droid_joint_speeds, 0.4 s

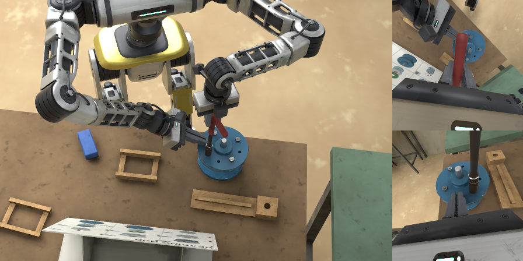R joints 93 17 -134 115 -24 -26 114, 358 83 896, 25 80 -55, 95 -30 0, 3. L joints 95 32 -82 107 97 -99 -100, 401 92 1062, 0 0 -100, -7 100 0, 20. Torso joints 447. Base. Camera 1249 -288 2466, -50 20 -84, 28 96 6

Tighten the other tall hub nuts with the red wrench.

[-0.03, 0.00, 0.00, -0.02, -0.02, 0.00, 0.00, 0.94, 0.01, 0.00, -0.04, -0.01, 0.00, 0.03, 0.23, 1.00, 0.009, 0.000, 0.000, 0.000]
